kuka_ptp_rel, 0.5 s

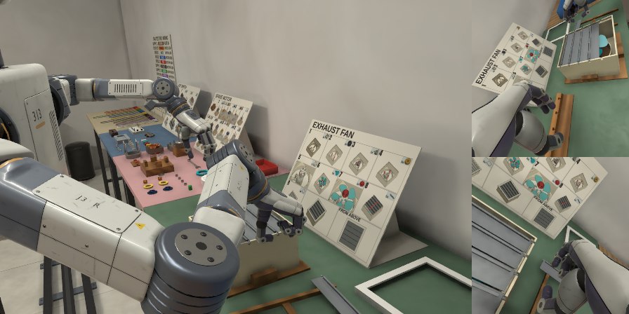R joints 62 25 -77 105 33 -81 65, 548 -16 918, -2 0 -100, 98 18 -2, 20, tips 17 22 106, 17 72 108, 6 44 74, -10 40 66, -21 39 60. L joints 98 99 -103 114 105 -53 -32, 420 420 1001, 0 0 -100, -77 64 0, 42, tips 15 -19 124, 23 -76 125, 6 -75 125, -10 -40 66, -21 -39 59. Torso joints 730. Base. Camera 353 -762 1346, 14 95 -29, 98 -17 -8

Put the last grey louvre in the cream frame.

R: PTP_REL {A1 -2.87, A2 5.30, A3 -0.40, A4 -13.50, A5 -0.99, A6 17.36, A7 -7.12}
R: GRIP(20.4)
L: PTP_REL {A1 -0.06, A2 0.00, A3 -0.10, A4 -0.03, A5 0.00, A6 0.15, A7 -0.08}
L: GRIP(42.0)
SET_torso({t1 0.8})
